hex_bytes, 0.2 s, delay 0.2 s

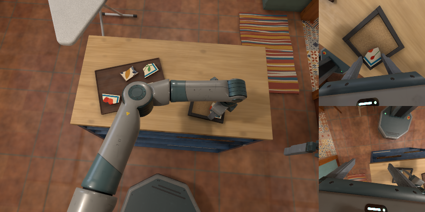R 483 696 36, 0 100 0, -94 0 33, 128. L 263 938 267, 0 100 0, 68 0 74, 73. Camera 1831, 0 95 30, 100 0 0

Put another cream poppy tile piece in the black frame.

800800800800800800000A177CE76B7FF8006345F3
